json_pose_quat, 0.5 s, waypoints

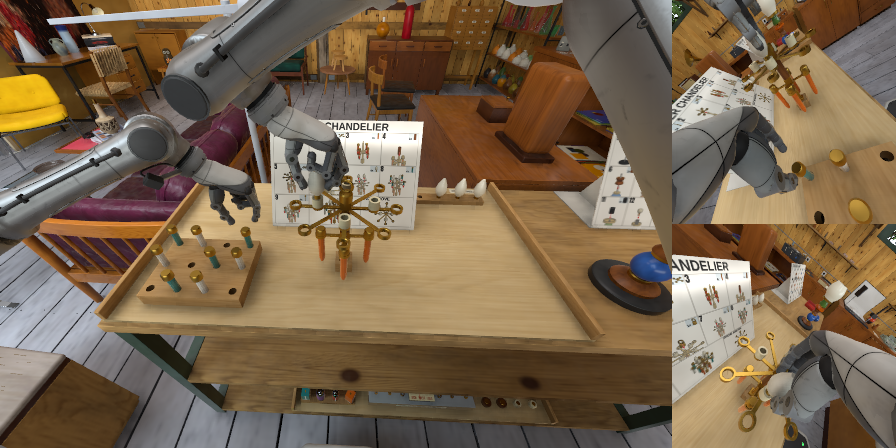R 554 61 1065, 0 0 -100, 13 -99 0, 31, tips 15 26 134, 25 74 136, 7 73 135, -12 46 60. L 582 246 938, 0 0 -100, -26 97 0, 21, tips 14 -25 135, 16 -78 136, 7 -47 80, -11 -44 71. Base. Camera 139 7 1335, 74 3 -67, 4 -100 0
{"right": {"position": [0.554, 0.061, 1.065], "rotation": [0.000, 0.998, 0.067, 0.001], "gripper": 0.031, "thumb": [0.015, 0.026, 0.134], "index": [0.025, 0.074, 0.136], "middle": [0.007, 0.073, 0.135], "ring": [-0.012, 0.046, 0.060]}, "left": {"position": [0.582, 0.246, 0.938], "rotation": [0.000, -0.130, 0.992, 0.000], "gripper": 0.021, "thumb": [0.014, -0.025, 0.135], "index": [0.016, -0.078, 0.136], "middle": [0.007, -0.047, 0.080], "ring": [-0.011, -0.044, 0.071]}, "base": [0.000, 0.000, 0.000]}

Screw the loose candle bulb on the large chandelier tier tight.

{"right": {"position": [0.555, 0.062, 1.065], "rotation": [-0.001, 0.846, 0.533, -0.001], "gripper": 0.039, "thumb": [0.014, 0.023, 0.134], "index": [0.025, 0.078, 0.136], "middle": [0.007, 0.079, 0.135], "ring": [-0.011, 0.044, 0.071]}, "left": {"index": [0.016, -0.077, 0.136], "middle": [0.007, -0.047, 0.079]}}
